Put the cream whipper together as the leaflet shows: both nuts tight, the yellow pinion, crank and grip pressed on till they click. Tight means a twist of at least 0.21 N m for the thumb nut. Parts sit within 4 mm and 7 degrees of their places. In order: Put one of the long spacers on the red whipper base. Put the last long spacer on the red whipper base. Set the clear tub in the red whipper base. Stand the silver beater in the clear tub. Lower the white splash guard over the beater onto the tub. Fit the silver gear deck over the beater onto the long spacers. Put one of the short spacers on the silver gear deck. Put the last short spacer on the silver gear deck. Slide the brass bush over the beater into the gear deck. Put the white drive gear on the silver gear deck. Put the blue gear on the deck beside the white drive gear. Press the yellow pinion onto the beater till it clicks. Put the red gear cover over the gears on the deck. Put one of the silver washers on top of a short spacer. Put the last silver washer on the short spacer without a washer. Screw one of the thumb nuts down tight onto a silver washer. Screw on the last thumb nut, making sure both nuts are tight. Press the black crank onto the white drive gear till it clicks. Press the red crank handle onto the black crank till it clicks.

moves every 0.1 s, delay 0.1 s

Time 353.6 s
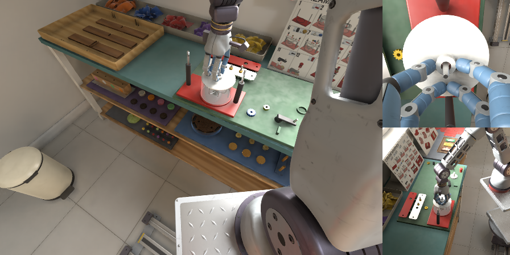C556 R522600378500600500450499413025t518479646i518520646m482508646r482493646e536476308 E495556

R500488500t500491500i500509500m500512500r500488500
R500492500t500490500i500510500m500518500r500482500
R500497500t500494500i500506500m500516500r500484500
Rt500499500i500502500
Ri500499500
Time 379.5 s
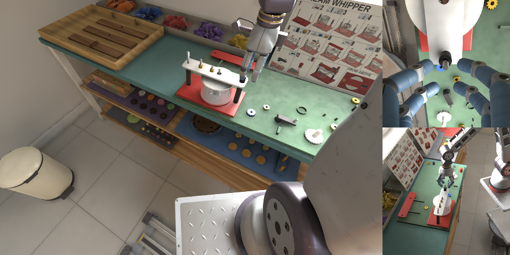C556 R548589364500600500547500588034t518474647i518524647m482520646r482480646e547468290 E495556

R500499500m500502500
R501493500
R505485500
R517478498500502500500
R531477497500503500500
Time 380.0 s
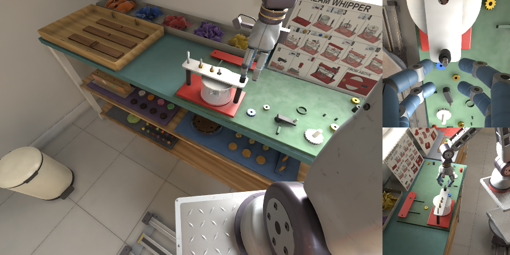C556 R549586364500600500547500588033t518475647i518525647m482524646r482476646e548467288 E495556

R543486496500504500500
R550498495500506500500
R553506495500506500500
R553510495500505499500
R552513495500505499500
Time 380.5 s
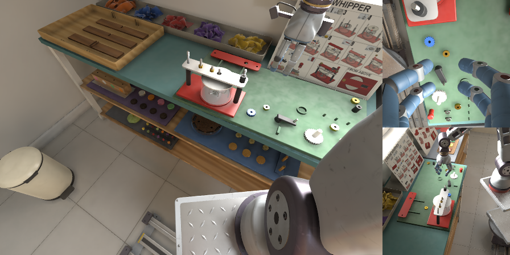C556 R572580362499600500555500583033t518475647i518525647m482524646r482476646e554466284 E495556

R551515495500506499500
R551516495500506499500
R552516495500505499500
R551516496500505500500
R551516496500506500500
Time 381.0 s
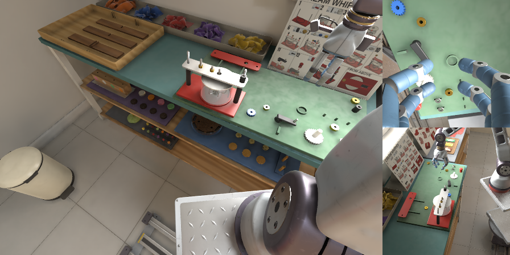C556 R601588359499600500563500577033t518475647i518525647m482524646r482476646e566470291 E495556

R551515496500506499500
R551515496500505499500
R551515496500505499500
R552516495500506499500
R552516494500506499500
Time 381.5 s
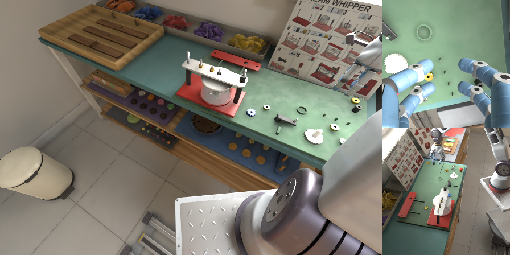C556 R629597357499600500571501570033t518475647i518525647m482524646r482476646e582477298 E495556

R551516494500505499500
R549517495500505499500
R545520496500505499500
R532524497500504499500
R519525499
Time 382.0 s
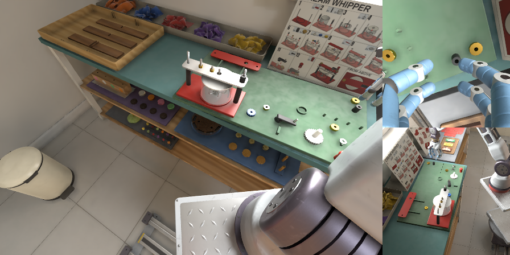C556 R656606354500600500578500563033t518475647i518525647m482524646r482476646e599488303 E495556

R508520500
R502513500
R499506500
hold
hold
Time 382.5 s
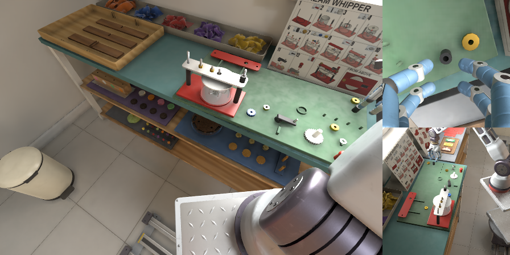C556 R661616354500600500579500562033t518475647i518525647m482524646r482476646e605494305 E495556

hold
R500505500
R500511500
R500515500
R500516500
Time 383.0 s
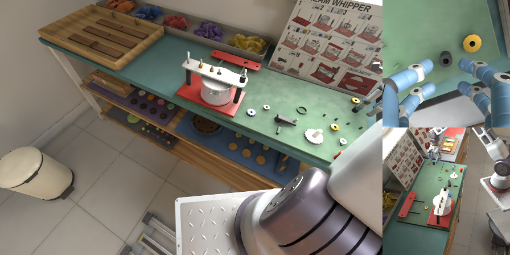C556 R661619354500600500579500562033t518475647i518525647m482524646r482476646e605495306 E495556

R500513500
R500508500
hold
R500501501
hold
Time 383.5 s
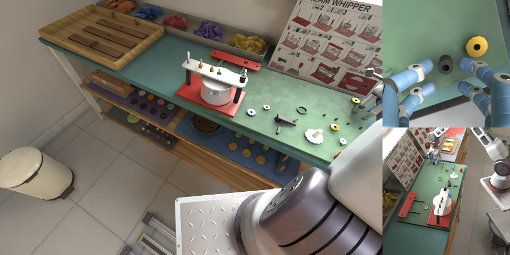C556 R661623354500600500579500562033t518475647i518525647m482524646r482476646e607498308 E495556

R500500500
Rt500502500i500498500m500499500r500501500
Rt500505500i500495500m500496500r500504500
Rt500505500
Rt500505500i500495500m500496500r500504500
Rt500505500i500495500m500496500r500504500
Rt500505500i500495500m500496500r500504500
Rt500505500i500495500m500496500r500504500
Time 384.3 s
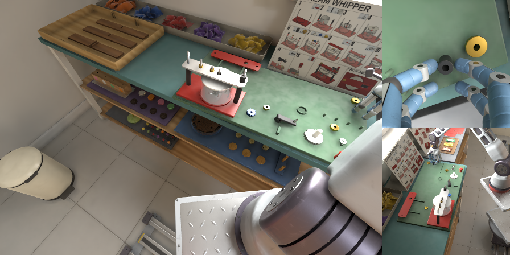C556 R661623354500600500579500562020t518482647i518518647m482520646r482480646e607498308 E495556

Rt500500499i500499500m500496501r500504501
Rt500499499i500500499m500496500r500504500
Rm500495500r500504500
Rm500495500r500505500
Rm500495500r500505500
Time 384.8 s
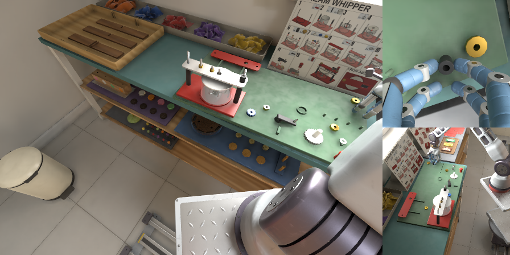C556 R661623354500600500579500562019t518483646i518517646m482514647r482486646e607498308 E495556

Rt500499500m500495500r500505500
Rm500495500r500505500
Ri500501500m500495500r500505500
Rt500502500i500498500m500497499r500502499
Rt500501500i500499500m500498499r500502499
